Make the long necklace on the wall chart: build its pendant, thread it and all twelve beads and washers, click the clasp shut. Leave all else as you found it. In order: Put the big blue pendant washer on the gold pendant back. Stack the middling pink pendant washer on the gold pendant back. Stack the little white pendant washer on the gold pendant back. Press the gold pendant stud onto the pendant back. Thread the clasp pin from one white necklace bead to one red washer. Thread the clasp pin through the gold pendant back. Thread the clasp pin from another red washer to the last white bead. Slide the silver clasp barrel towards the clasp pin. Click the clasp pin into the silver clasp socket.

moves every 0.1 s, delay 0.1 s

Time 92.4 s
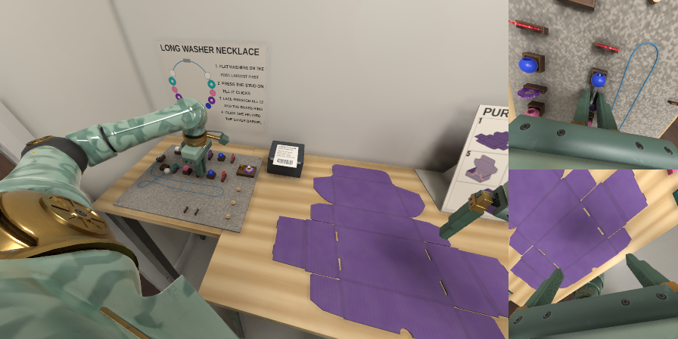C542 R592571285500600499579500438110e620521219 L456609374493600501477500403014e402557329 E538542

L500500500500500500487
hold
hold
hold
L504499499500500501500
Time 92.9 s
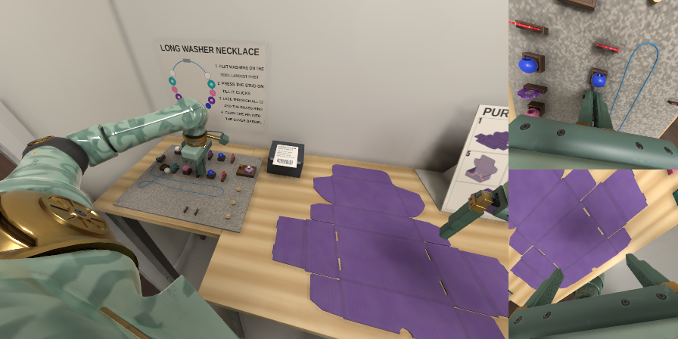C542 R592571285500600499579500438110e620521219 L456609374493600501477500403005e402557329 E538542

L510497497500500502500
L512498497500500502500
L507499498500500500500
L502500499500500498516
L499500500
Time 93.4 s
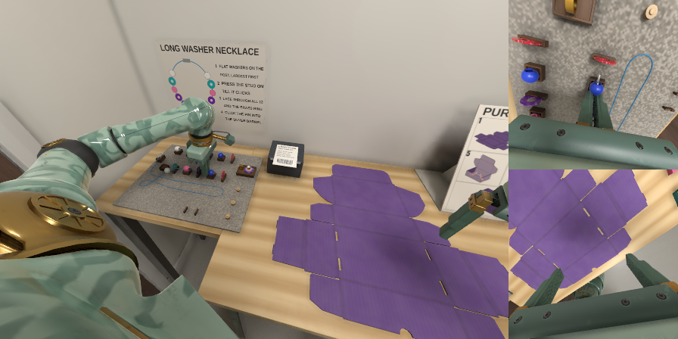C542 R592571285500600499579500438110e620521219 L460609373492600501477499403005e405560330 E538542

hold
hold
hold
hold
hold
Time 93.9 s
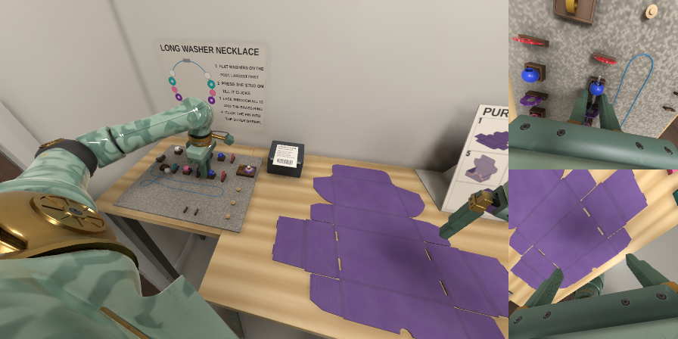C542 R592571285500600499579500438110e620521219 L460609373493600501477500403021e405560330 E538542

L493500501500500500493
L487500502
L489501501
L496501500
hold
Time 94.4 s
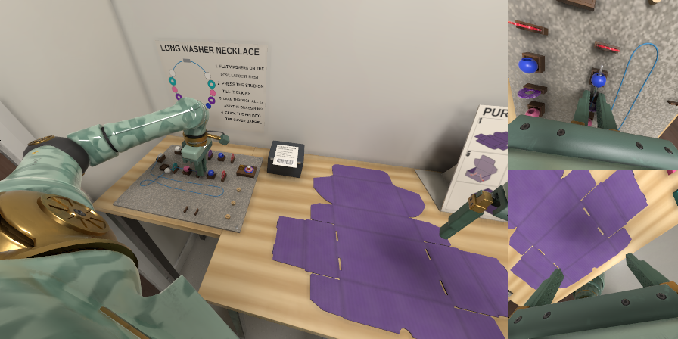C542 R592571285500600499579500438110e620521219 L456609374493600501477500403014e402557329 E538542

hold
hold
L499500499500500500487
hold
L500499500
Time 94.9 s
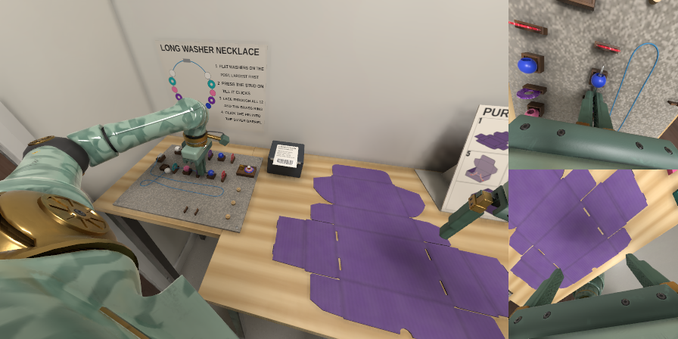C542 R592571285500600499579500438110e620521219 L456609373493600501477499403005e402557329 E538542

hold
L503499498501500503500
L510496496502500509500
L512494497503500512500
L508496500503500510500
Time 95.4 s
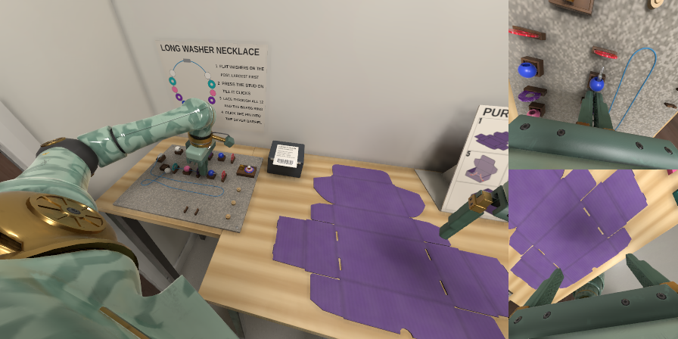C542 R592571285500600499579500438110e620521219 L459608373485599503477499403005e405559331 E538542

L502499500502500505527
hold
L500500499500500500500
hold
L506500498
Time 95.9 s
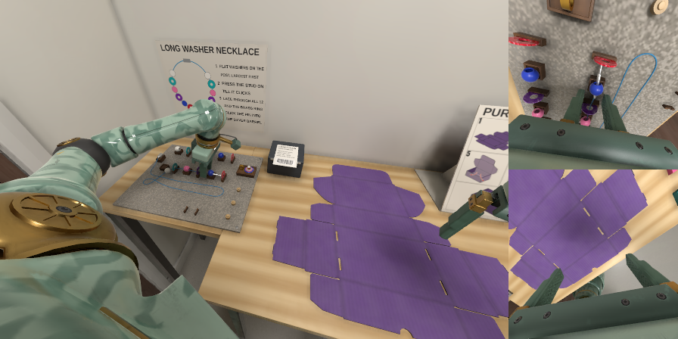C542 R592571285500600499579500438110e620521219 L460608373478597505477500403032e409561333 E538542

L516502496499500498500
L521503495499500497500
L520503495499500497500
L514501496
L507500498
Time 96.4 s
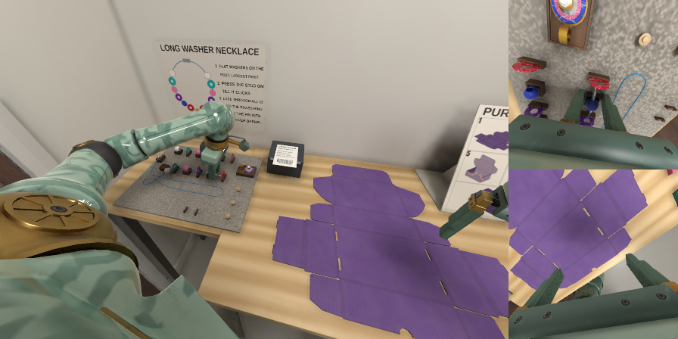C542 R592571285500600499579500438110e620521219 L468609371481598504477500403032e415564336 E538542

hold
hold
hold
L500499499500500500469
hold
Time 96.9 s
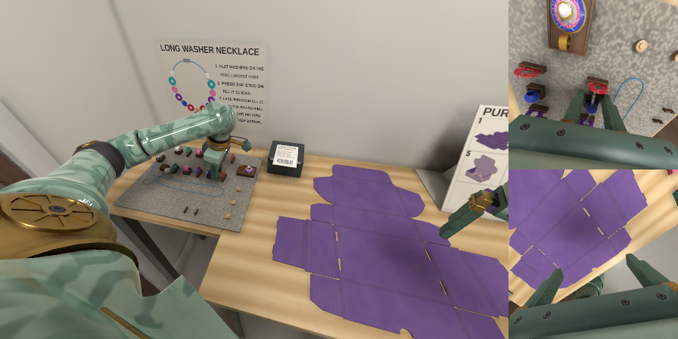C542 R592571285500600499579500438110e620521219 L469609371481598504477499403020e415564336 E538542

hold
hold
hold
hold
L500499500499500495500
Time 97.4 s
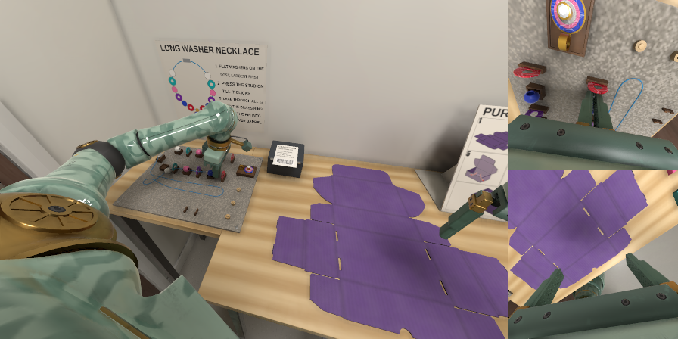C542 R592571285500600499579500438110e620521219 L469609370481598504477499403005e415564336 E538542

L501498500498500490500
L501497499498500489500e488503491
L502497499498500490500
L507498498499500494500
L511499497
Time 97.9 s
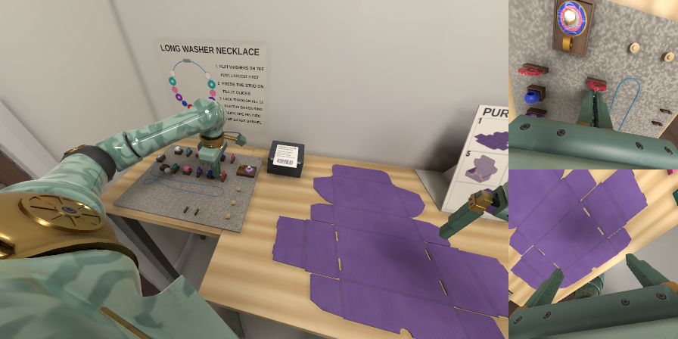C542 R592571285500600499579500438110e620521219 L471608370497600500477500403005e411565333 E538542

L509500497500500501500
L504501499500500503510
L500501500501500502509
L499500500501500501500
L492500501501500505500
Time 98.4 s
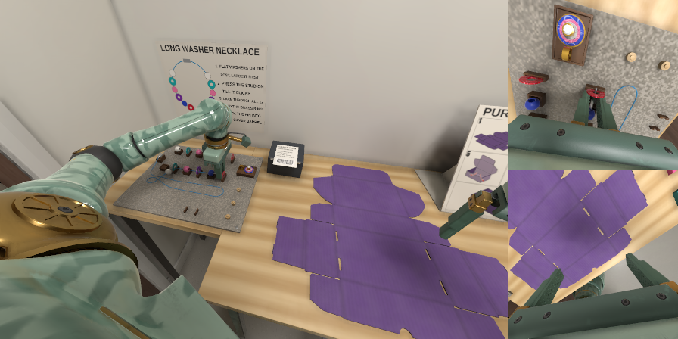C542 R592571285500600499579500438110e620521219 L473609370495600501477500403014e413566334 E538542

L487500502502500508500
L490500502501500506500
hold
L499500500500500501500
hold
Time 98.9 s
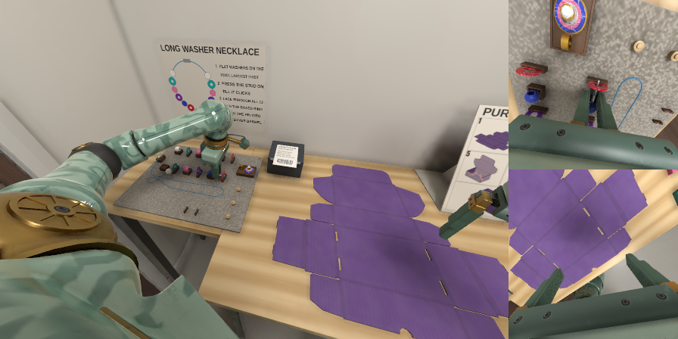C542 R592571285500600499579500438110e620521219 L469609371486599503477500403014e413565335 E538542

L500500499500500500487
hold
hold
hold
L500499500500500499500
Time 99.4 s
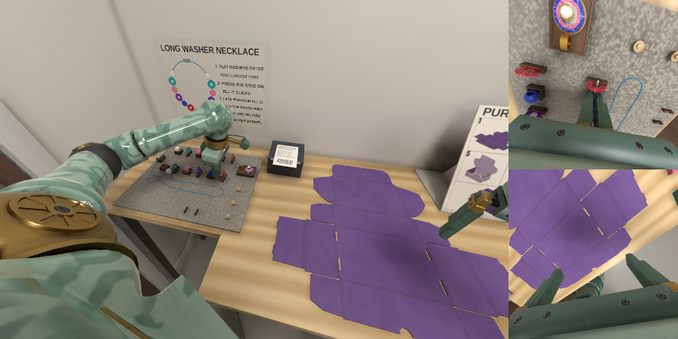C542 R592571285500600499579500438110e620521219 L469609370486599503477500403005e413565335 E538542

L500497500499500496500
L504497499499500495500
L510498497
L512500497
L507501498
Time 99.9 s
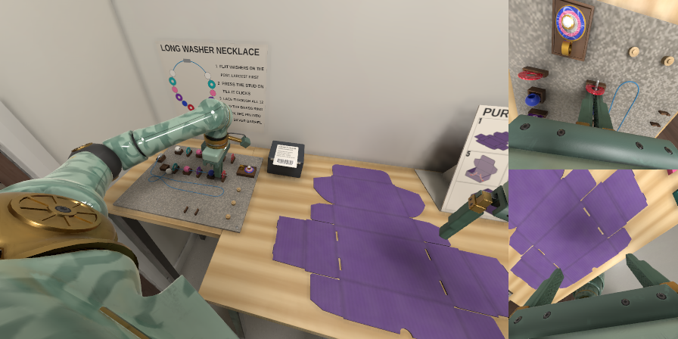C542 R592571285500600499579500438110e620521219 L472608370491600502477500403005e414565335 E538542

L501501499500500499537
hold
hold
hold
hold
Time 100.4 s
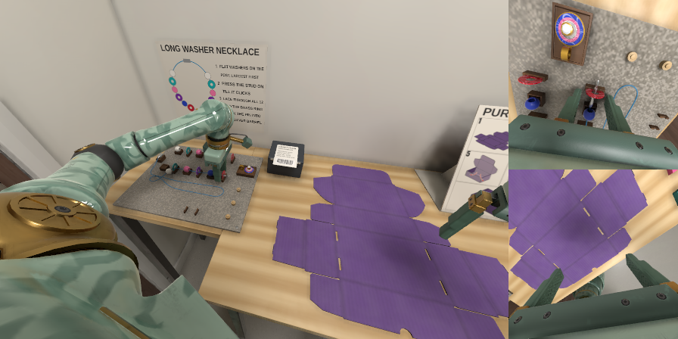C542 R592571285500600499579500438110e620521219 L473609370492600502477500403042e414566335 E538542

hold
hold
hold
hold
hold
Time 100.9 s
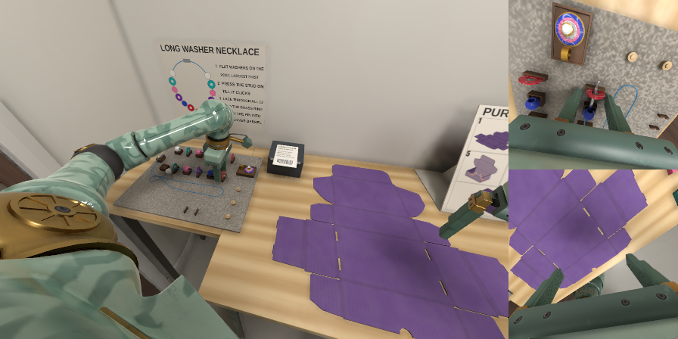C542 R592571285500600499579500438110e620521219 L473609370492600502477500403042e414566335 E538542

hold
hold
hold
hold
hold
